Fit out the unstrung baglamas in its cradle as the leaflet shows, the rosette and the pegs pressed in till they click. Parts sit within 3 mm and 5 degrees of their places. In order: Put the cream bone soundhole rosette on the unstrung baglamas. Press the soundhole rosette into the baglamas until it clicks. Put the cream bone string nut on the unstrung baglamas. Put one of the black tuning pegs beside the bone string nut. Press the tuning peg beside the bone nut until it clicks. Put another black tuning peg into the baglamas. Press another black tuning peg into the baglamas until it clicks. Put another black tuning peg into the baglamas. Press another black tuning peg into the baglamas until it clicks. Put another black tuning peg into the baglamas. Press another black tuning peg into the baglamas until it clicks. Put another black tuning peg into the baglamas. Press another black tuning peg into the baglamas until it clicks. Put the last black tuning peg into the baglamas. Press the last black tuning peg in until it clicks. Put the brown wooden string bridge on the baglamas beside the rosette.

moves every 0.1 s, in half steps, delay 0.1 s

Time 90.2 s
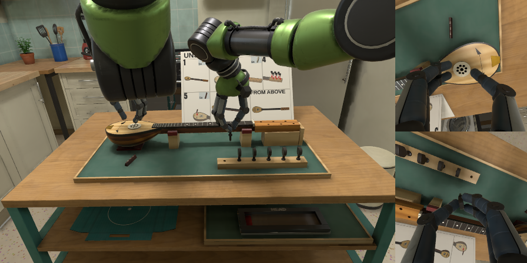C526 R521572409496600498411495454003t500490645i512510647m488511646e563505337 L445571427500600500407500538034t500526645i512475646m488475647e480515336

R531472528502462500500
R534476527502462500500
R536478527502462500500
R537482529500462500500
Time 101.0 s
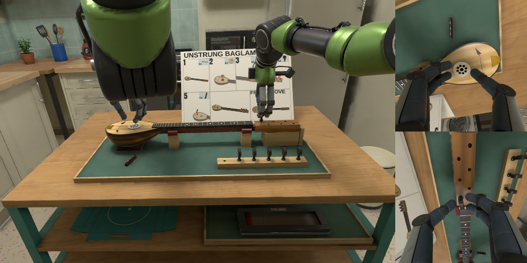C526 R547572432500600495505495400017t500483645i512516647m488517647e581511337 L445571427500600500407500538034t500526645i512475646m488475647e480515336

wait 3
Ri500499500m500499500
Rt500504499i500496499m500496499
Rt500501500i500499500m500499500
Rt500504499i500496499m500497499
Rt500501501i500499501m500498501
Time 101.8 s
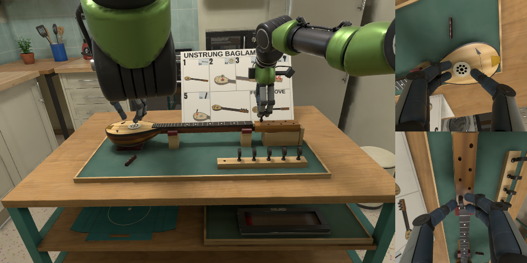C526 R547572432500600495506495400011t500485645i512513646m488514646e581511337 L445571427500600500407500538034t500526645i512475646m488475647e480515336

Rt500502500i500498500m500498500
Rt500500501i500500501
hold
Rt500501500i500499500m500499500
Rt500505498i500495498m500496499
Rt500502499i500498499m500499500
Rt500504499i500496499m500497499
Rt500507497i500494498m500494498
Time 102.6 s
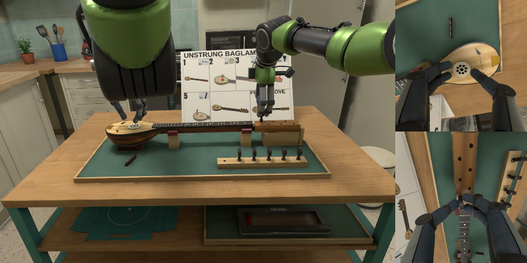C526 R547572432500600495506495400005t500489645i512510646m488511646e581511337 L445571427500600500407500538034t500526645i512475646m488475647e480515336

Rt500508497
Ri500494498m500493498
hold
Rt500507497
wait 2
R503498496500504500500
R503498496500510500500
R503498496500518500500t500506498i500495498m500495498
R503498496500522500500
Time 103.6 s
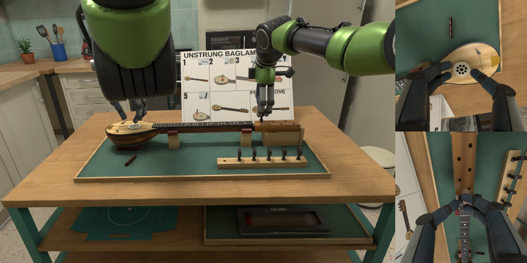C526 R547572432500600495504495400004t500489644i512509646m488511646e581511336 L445571427500600500407500538034t500526645i512475646m488475647e480515336

R503498496502522500500
R503498496502518500500
Rt500506498i500496499
Rt500505498
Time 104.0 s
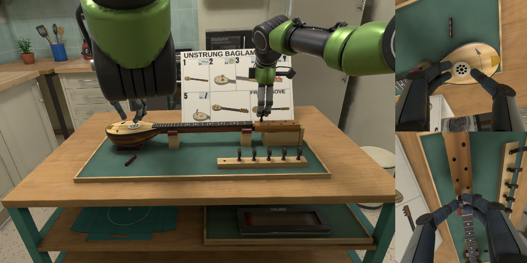C526 R547572431499600496491496400004t500489645i512509646m488511646e581511336 L445571427500600500407500538034t500526645i512475646m488475647e480515336

Rm500496498
hold
Rt500504498i500497498
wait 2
Rt500502499i500498499m500498499
Rt500500501i500500501m500500501
Rt500499500i500501500m500502500
Rt500497500i500503500m500503500
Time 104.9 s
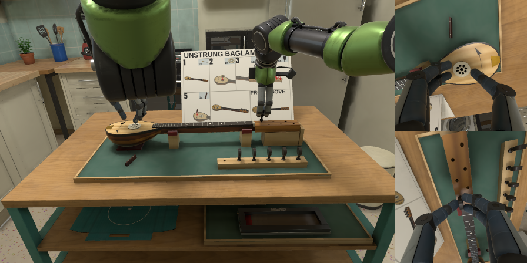C526 R547572431499600496490496401006t500488645i512510646m488512647e580511336 L445571427500600500407500538034t500526645i512475646m488475647e480515336

hold
hold
R500494498i500503500
R500488498500498500500
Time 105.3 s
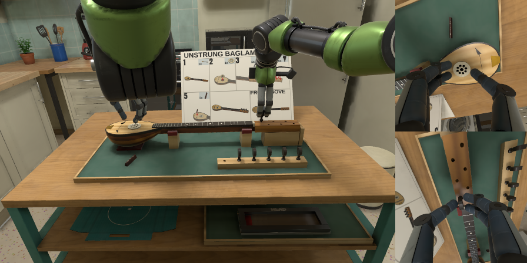C526 R547572431499600496490496401011t500485645i512513646m488514646e580511336 L445571427500600500407500538034t500526645i512475646m488475647e480515336

R500480498502496500500t500499500m500501500
R500474500504492499500t500499501
R502474500506490499500
R500476500506488499500
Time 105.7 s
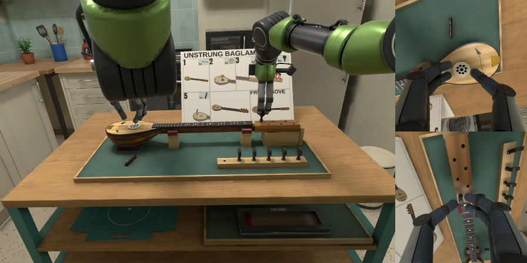C526 R547569432500600497493497400013t500484645i512514646m488515646e581511336 L445571427500600500407500538034t500526645i512475646m488475647e480515336

R500482498
R502488498502494500500
R502494498
hold
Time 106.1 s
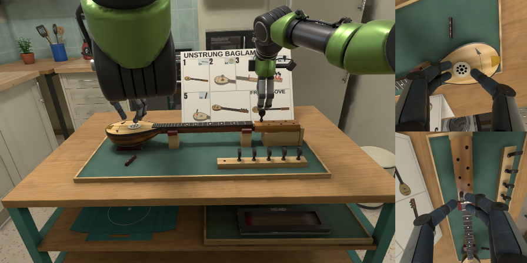C526 R546566432500600499498499400013t500484646i512515646m488515646e581512335 L445571427500600500407500538034t500526645i512475646m488475647e480515336

Rt500505500i500496501m500496501
hold
Rt500506500i500496500m500495500
Rt500506500i500494500m500494500
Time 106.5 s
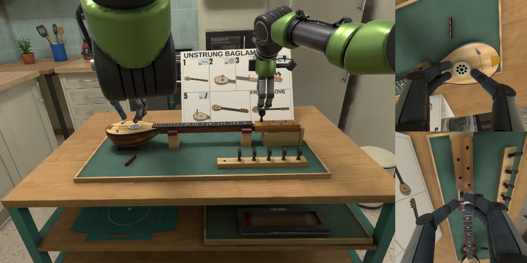C526 R546567432500600499498499400007t500488646i512512647m488512647e581512335 L445571427500600500407500538034t500526645i512475646m488475647e480515336

Rt500506500i500494500m500494500
Ri500495500m500494500
Rt500504498i500497498m500496498
Rt500512495i500491496m500491496
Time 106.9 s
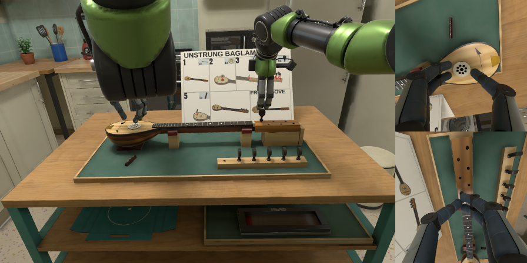C526 R546567432500600499498499400000t500494646i512506647m488505647e581512335 L445571427500600500407500538034t500526645i512475646m488475647e480515336

Rt500519490i500485493m500485493
Rt500526483i500479489m500478488
Rt500520487i500483491m500483491
Rt500515491i500487494m500487493
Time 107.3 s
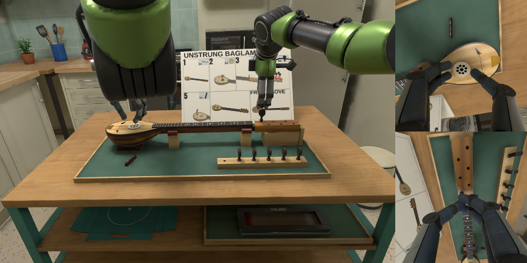C526 R546567432500600499498499400000t500500643i512502645m488502645e581512335 L445571427500600500407500538034t500526645i512475646m488475647e480515336

Ri500487493m500487493
Rt500514491
Rt500514492i500487494m500487494
Rt500514491i500487493m500487493
hold
Rt500513492i500488494m500488494
Rt500515491i500486493m500486493
Rt500516490i500486492m500486492
hold
hold
Rt500517489i500485492m500485492
Rt500518489
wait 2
Rt500517489
hold
R503504496
R503510496
R503514496
R500514498
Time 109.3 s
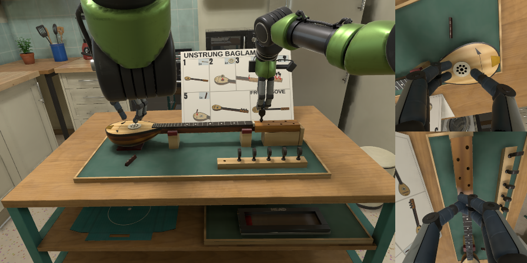C526 R546568432500600499498499400000t500500642i512502645m488501645e581512335 L445571427500600500407500538034t500526645i512475646m488475647e480515336

R500516498
R503518496t500518488i500484491m500484491
Rt500519488
Rm500483490
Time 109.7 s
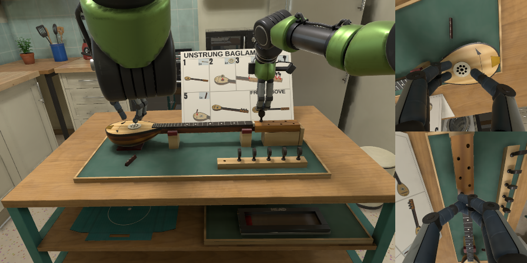C526 R546569432500600500498500400000t500501642i512501645m488501645e581512335 L445571427500600500407500538034t500526645i512475646m488475647e480515336

R503508496t500519487i500483491
R503510496
R503512496t500520486m500483490
Ri500482490m500482490
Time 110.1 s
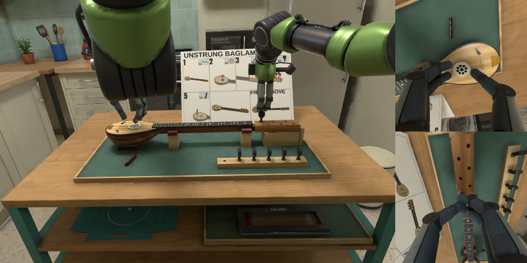C526 R546569432500600500498500400000t500501642i512501644m488501645e581512335 L445571427500600500407500538034t500526645i512475646m488475647e480515336

R503512494
hold
R503514494
hold
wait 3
